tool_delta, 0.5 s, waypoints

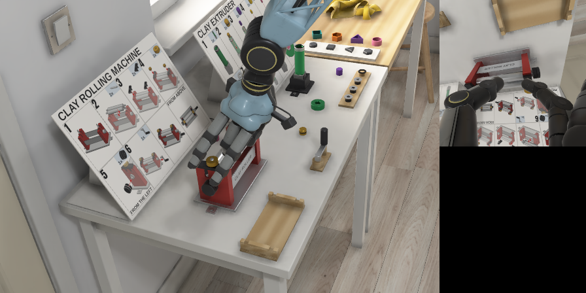R -23 752 1024, -21 95 21, -66 2 -75, 31, tips 0 -28 175, 30 125 157, 0 26 178, -30 125 157. Base. Camera 917, -6 59 80, 100 9 0

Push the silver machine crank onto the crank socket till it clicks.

R520438504490532441501t500500500i500500500m500500499 B500500500
